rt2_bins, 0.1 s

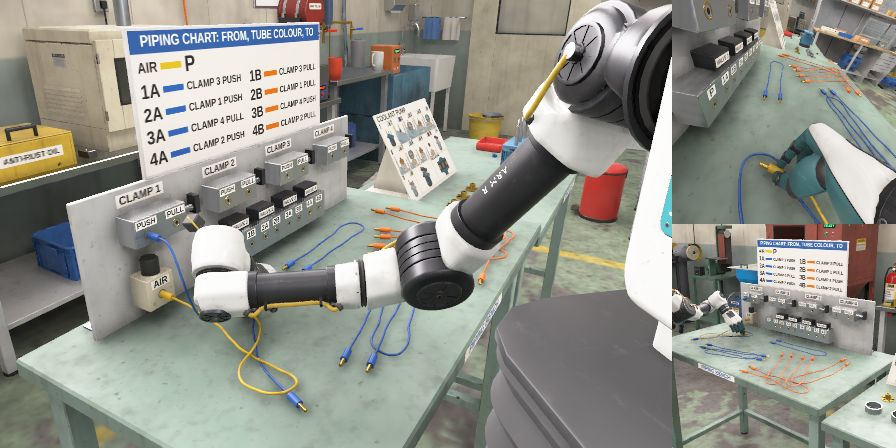R 364 -586 21, 20 -31 -93, -84 -54 -1, 0, tips 15 36 125, 16 55 126, 6 45 64, -10 43 57, -22 42 52. Base. Camera 374 247 528, -18 -91 -38, -98 20 1

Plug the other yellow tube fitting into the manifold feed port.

0 130 127 127 128 128 136 255 128 128 128 128 128 128 128 127 128 128 127 130 128 127 128 128 128 128
